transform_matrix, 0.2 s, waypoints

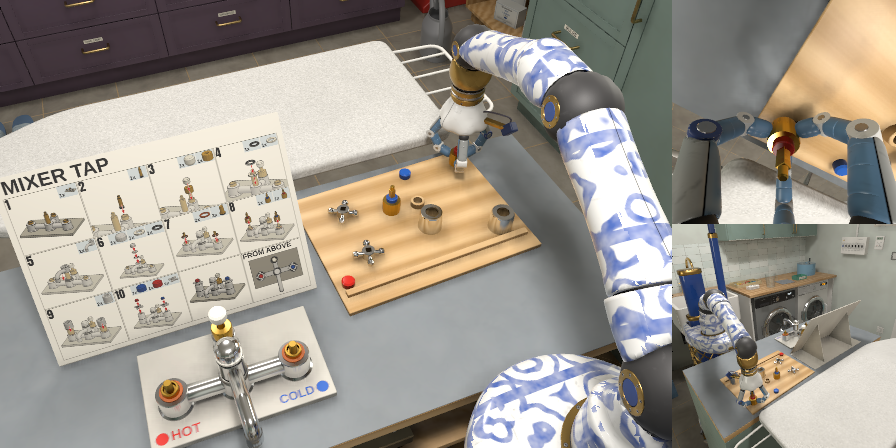R 682 -101 24, 0 0 -100, -9 100 0, 28, tips 0 -23 132, 19 11 132, -18 11 131. Base. Camera -121 432 853, 64 -22 -73, -35 -94 -3
matrix: -0.996 -0.089 0.002 0.682 -0.089 0.996 0.000 -0.101 -0.002 0.000 -1.000 0.024; gripper: 0.028; thumb: 0.000 -0.023 0.132; index: 0.019 0.011 0.132; middle: -0.018 0.011 0.131
base: 0.000 0.000 0.000

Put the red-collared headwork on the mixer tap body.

matrix: -0.996 -0.085 0.003 0.681 -0.085 0.996 -0.001 -0.101 -0.003 -0.001 -1.000 0.045; gripper: 0.013; thumb: 0.000 -0.013 0.126; index: 0.004 0.003 0.122; middle: -0.004 0.003 0.122
